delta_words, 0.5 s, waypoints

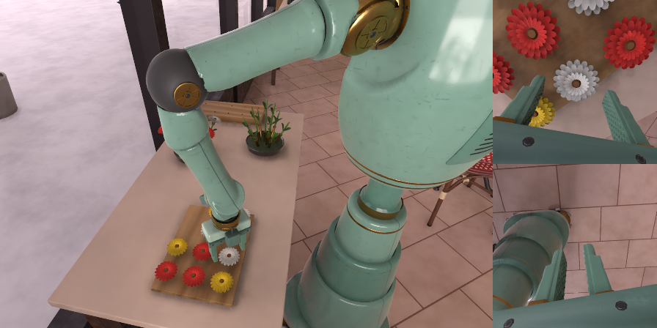R 552 547 1006, 0 100 0, 83 0 56, 22. L -48 673 459, 0 100 0, 89 0 45, 69. Base. Camera 1551, 0 63 77, 100 0 0

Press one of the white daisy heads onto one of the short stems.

R right 0 L right 1 down 20 away 2 tipaway 0 close 3 B500500500
